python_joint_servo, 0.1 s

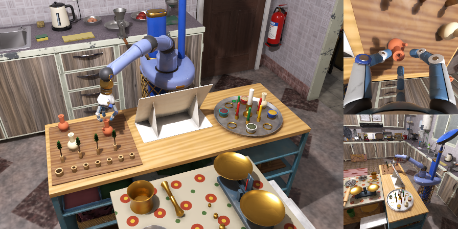R joints 32 61 -37 51 32 66 54, 499 -495 128, 7 -16 -99, -43 -90 11, 46, tips 0 -31 147, 27 16 147, -27 15 147. Torso joints 591. Base. Camera 1941 -615 1176, -76 26 -59, 33 95 0
arm.servo_j([0.566, 1.069, -0.638, 0.898, 0.556, 1.146, 0.950])
arm.gripper.move(0.046)
arm.move_thumb(0.000, -0.031, 0.147)
arm.move_index(0.027, 0.016, 0.147)
arm.move_middle(-0.027, 0.015, 0.147)
torso.move(0.591)
base.move(0.000, 0.000, 0.000)

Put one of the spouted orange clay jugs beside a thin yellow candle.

arm.servo_j([0.562, 1.084, -0.626, 0.933, 0.562, 1.099, 0.931])
arm.move_thumb(0.000, -0.032, 0.147)
arm.move_index(0.028, 0.015, 0.147)
